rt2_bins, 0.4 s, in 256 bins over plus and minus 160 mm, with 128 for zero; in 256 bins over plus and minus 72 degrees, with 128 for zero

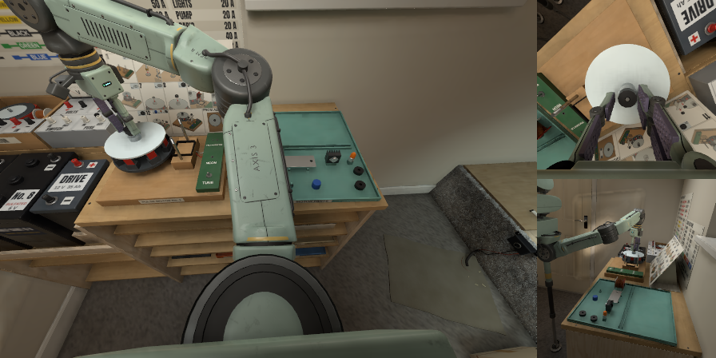R 682 349 157, 0 0 -100, 56 83 0, 37. Base. Head -3 52. Camera 231 -4 467, 62 -4 -78, -6 -100 0

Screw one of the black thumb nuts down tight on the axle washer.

0 128 128 128 128 128 218 177 128 128 128 128 128
